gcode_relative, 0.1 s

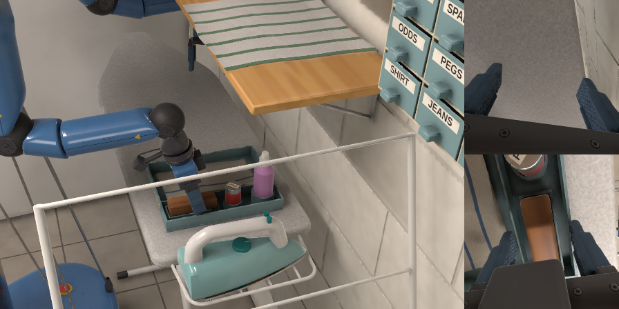R 431 -277 937, 24 0 -97, 3 -100 0, 68. L 598 258 961, -11 -22 -97, 90 -44 0, 94. Base. Camera 194 -1385 1890, 23 77 -59, 96 -27 2

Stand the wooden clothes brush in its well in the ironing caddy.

T1 G91 G1 X-2.0 Y0.3 Z18.4 A0.0 B-1.6 C0.0 S94.0
